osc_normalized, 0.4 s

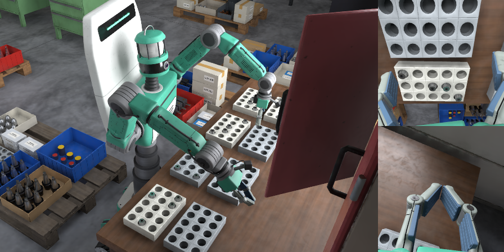R 621 -504 1150, 73 -2 -68, -2 -100 1, 3. L 544 224 990, 0 0 -100, 0 -100 0, 116. Base. Camera 670 -1402 2100, -24 77 -60, 94 33 4

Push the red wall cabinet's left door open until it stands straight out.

[0.123, -0.406, 0.352, -0.012, -0.433, -0.010, 0.89, 0.000, 0.000, 0.000, 0.000, 0.000, 0.000, -1.00, 0.000, 0.000, 0.000]
